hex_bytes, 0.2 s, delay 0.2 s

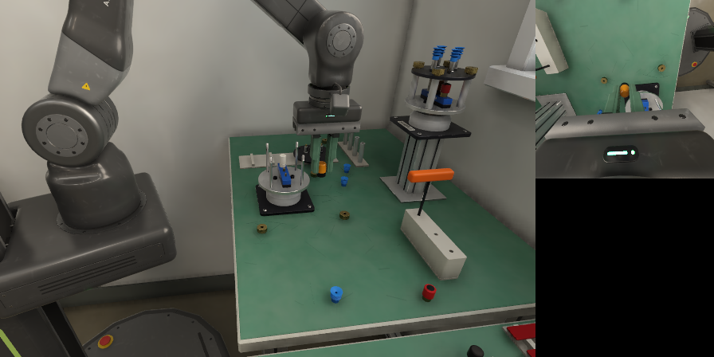R 102 281 523, 0 100 -1, -99 0 -10, 15. Base. Camera 1259, 0 51 86, 100 1 0

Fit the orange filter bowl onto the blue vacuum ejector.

5AF8F7806800800800FEE800800800
